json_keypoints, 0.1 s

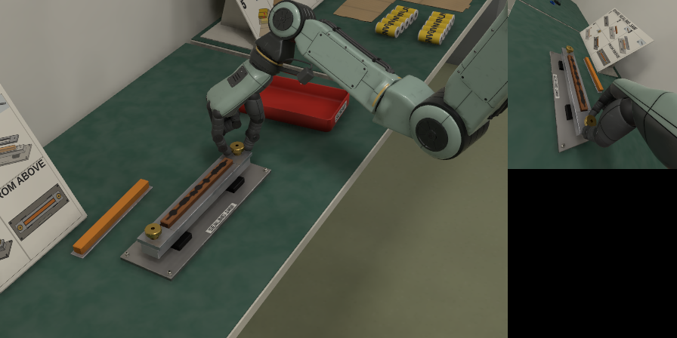R 619 145 921, 0 0 -100, 42 91 0, 10, tips 20 36 148, 21 76 150, 8 54 76, -13 51 68. Camera -263 871 1737, 60 -52 -61, -68 -74 -4
{"arm": {"points": [619.0, 145.2, 1040.8, 612.9, 130.9, 920.8, 625.5, 158.5, 920.7], "thumb": [20.3, 35.5, 148.2], "index": [20.7, 76.2, 149.8], "middle": [8.4, 53.6, 75.8], "ring": [-13.4, 50.8, 67.7]}}

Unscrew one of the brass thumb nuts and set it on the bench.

{"arm": {"points": [619.3, 145.5, 1041.7, 616.3, 135.1, 921.8, 622.4, 154.2, 921.6], "thumb": [20.8, 48.9, 144.7], "index": [22.4, 64.0, 145.8], "middle": [8.4, 53.2, 76.2], "ring": [-13.3, 50.6, 68.0]}}
